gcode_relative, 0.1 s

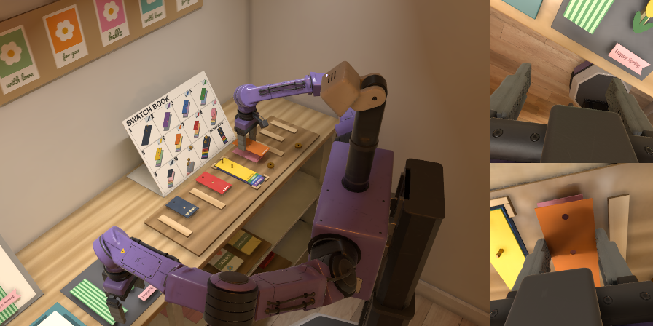R 462 -443 64, 0 -1 -100, -34 -94 1, 57. L 544 339 123, 0 0 -100, 0 -100 0, 94. Camera 69 904 1150, 22 -73 -65, -96 -28 0

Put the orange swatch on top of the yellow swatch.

T1 G91 G1 X6.9 Y20.0 Z-0.8 A0.0 B0.0 C0.0 S47.1
